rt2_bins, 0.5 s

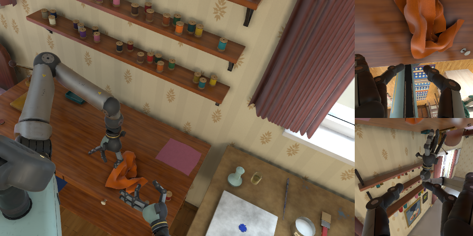R 446 112 1022, -1 100 4, -100 -1 0, 44, tips 0 -32 145, 23 102 129, 0 30 147, -23 103 129. L 343 335 901, -12 -24 -96, 63 -77 11, 40, tips 0 30 145, 23 -101 131, 0 -28 147, -23 -102 129. Camera 225 -409 2016, 33 61 -72, 93 -33 15

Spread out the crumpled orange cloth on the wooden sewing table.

0 128 128 128 128 128 128 167 128 128 128 128 128 128 128 128 128 128 128 128 133 104 112 153 110 62 175 128 128 128 128 128 128 128 128 128 128 128 128
